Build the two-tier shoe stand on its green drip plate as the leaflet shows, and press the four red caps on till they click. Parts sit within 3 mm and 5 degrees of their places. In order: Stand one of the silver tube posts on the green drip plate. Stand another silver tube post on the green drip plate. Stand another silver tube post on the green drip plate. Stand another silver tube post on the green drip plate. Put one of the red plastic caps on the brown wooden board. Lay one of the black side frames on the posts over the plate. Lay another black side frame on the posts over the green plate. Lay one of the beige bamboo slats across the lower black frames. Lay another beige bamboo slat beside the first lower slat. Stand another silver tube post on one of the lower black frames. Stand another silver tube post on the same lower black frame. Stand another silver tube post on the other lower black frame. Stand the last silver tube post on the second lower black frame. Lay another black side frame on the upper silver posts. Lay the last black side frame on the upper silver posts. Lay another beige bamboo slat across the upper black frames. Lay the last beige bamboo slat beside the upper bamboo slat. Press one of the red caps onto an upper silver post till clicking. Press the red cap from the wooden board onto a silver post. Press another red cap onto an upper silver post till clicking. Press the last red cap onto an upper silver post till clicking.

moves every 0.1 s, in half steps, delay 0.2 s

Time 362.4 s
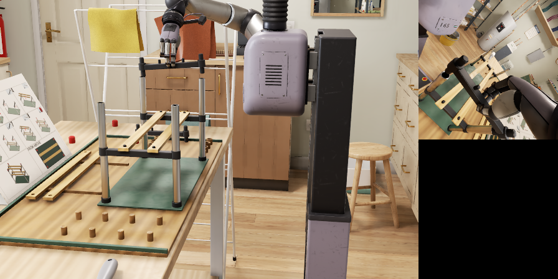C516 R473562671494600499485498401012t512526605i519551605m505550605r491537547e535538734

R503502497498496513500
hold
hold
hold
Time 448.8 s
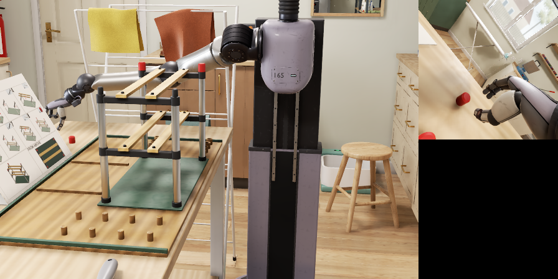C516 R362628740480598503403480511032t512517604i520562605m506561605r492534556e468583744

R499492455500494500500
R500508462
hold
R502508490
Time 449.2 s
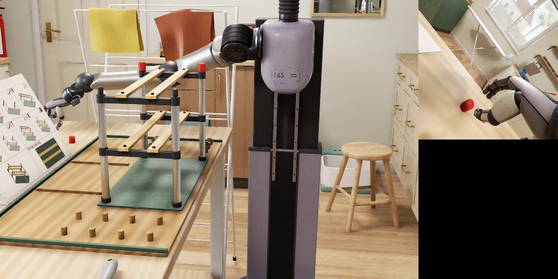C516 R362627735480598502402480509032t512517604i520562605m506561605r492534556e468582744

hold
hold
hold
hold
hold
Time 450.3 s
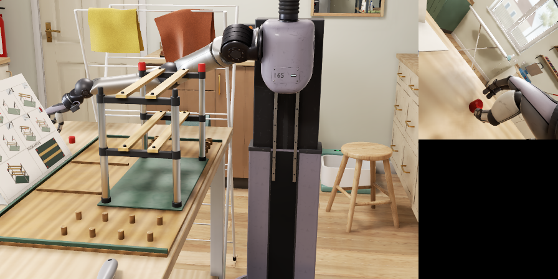C516 R362632733480598502402480508032t512517604i520562605m506561605r492534556e467583741

hold
hold
hold
Rt500504500i500495500m500495500
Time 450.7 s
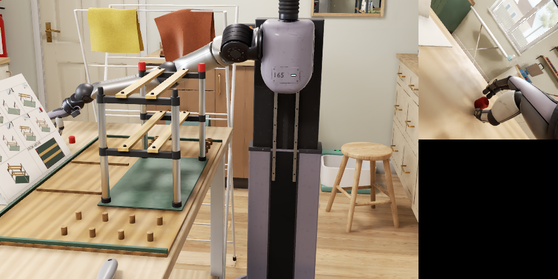C516 R362635733480598502402480507032t512517604i520562605m506561605r492534556e466582741

hold
Ri500495500m500495500
Rt500503500i500495500m500495500
Ri500495500m500495500
Rt500503500i500495500m500495500
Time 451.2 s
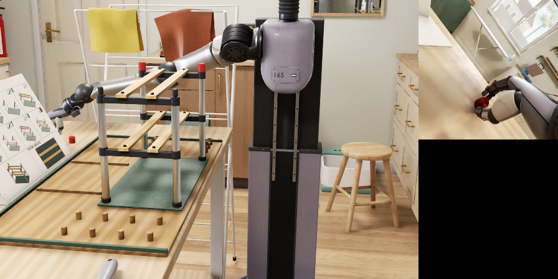C516 R362635733480598502402480507022t513521604i520556605m506556605r492534556e466582741

Rt500499500i500495500m500495500
Ri500495500m500501500
R503486497t500504499i500498499m499498499
R503462497t501513497i499497498m499495497r500500498
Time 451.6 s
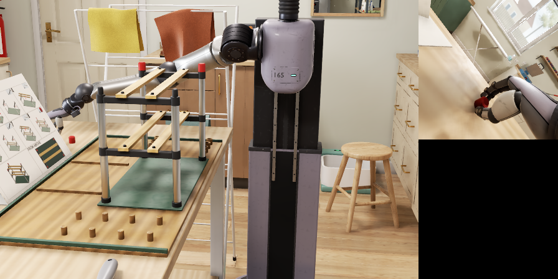C516 R362635733480598502402480507018t512521604i520551606m506551606r492534556e466582741

R509436486t502516496i499496498m499493497
R519414467499498501500t501512497m500494498r500500497
R531404445499494501500t501512497i499495499m500493498e514490536
R539398427500492500500t501513496i499494498m500493497r500500498e513492529
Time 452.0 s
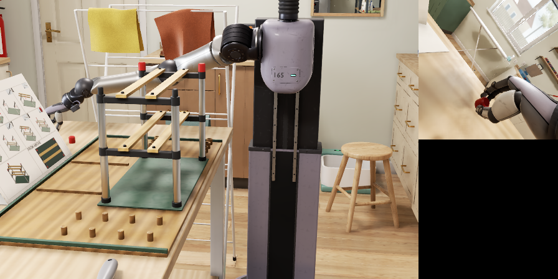C516 R362629732480598502402480507014t513524604i520550605m505551605r492534554e467581743

R544398417500492500500t501515496i499493498m500492497r500500498e506492519
R547398412500492500500t501517495i499493497m500491496r500500498e500490508
R547400409500492500500t501518494i499493497r500500498
R547404409500492500500r500500498
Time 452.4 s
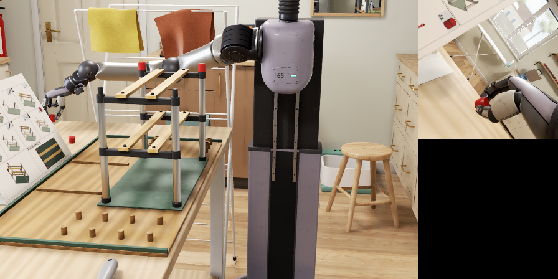C516 R368612720479598501402479503014t513524604i520549605m506551605r492534551e469580749

R548408405501490499500r500501498
R551416399501490499500
R555428394501490499500
R558440388500490500500m499490495r500501499
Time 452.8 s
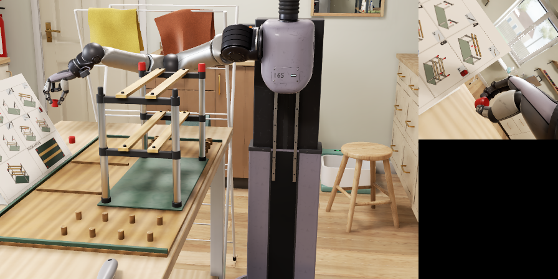C516 R377595703479598500402479497013t513524604i520549605m506551605r492534549e467576748

R559448384500490500500
R561454380500488500500
R562458378500488500500e471472456
R562460378500488500500e470470449
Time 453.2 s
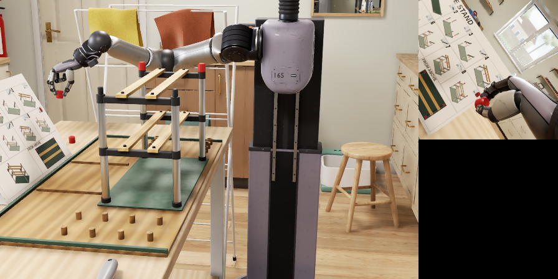C516 R385586686479598499402479493013t513524604i520549605m506551605r492535548e464572745

R562462378500488500500
R561460380500488500500
R562460381500488500500
R562460381499488499500
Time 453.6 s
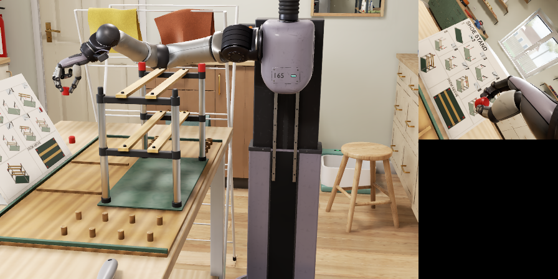C516 R395580666479598498403479486013t513524604i520549605m506551605r492535548e459567737

R562462381500488500500
R562460381500488500500
R562462381500488500500
R564460380500488500500
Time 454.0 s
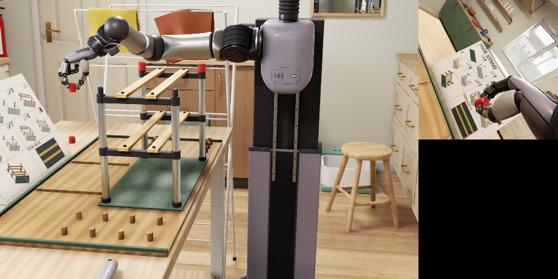C516 R405574646480598497404479479013t513524604i520549604m506551605r492535548e455557725

R564460380500488500500
R564460380500490500500
R562460381500490500500
R562460381499488499500
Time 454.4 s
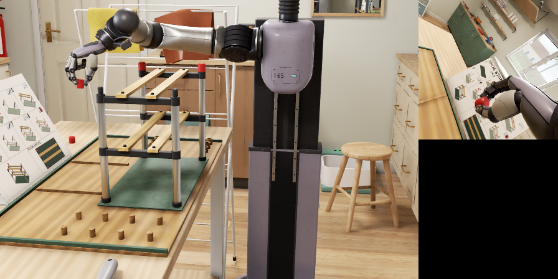C516 R415567625480598496406479473013t513524604i520549604m506551605r492535548e454545710

R562460381497488500500
R562460381499488501500
R562460384499488501500
R561460385500488500500e564474395
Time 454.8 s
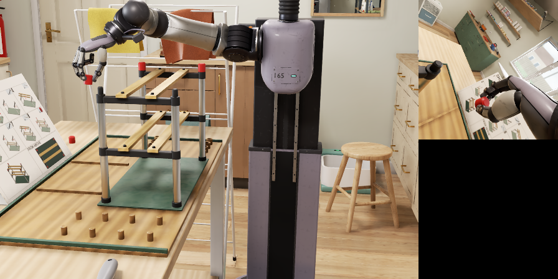C516 R425561605481598494408480467013t513524604i520549604m506551605r492535548e458535693

R554474402500490500500e559490411
R540498428
R523514460499496501500
hold
